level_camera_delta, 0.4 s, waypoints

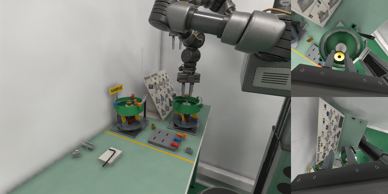R 214 0 1064, 0 100 0, 100 0 -1, 36. L 232 247 781, 0 100 0, 100 0 4, 29. Base. Camera 442, 0 32 95, 100 -1 0

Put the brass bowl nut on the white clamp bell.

R500500499500500500500 L506509500500500500471
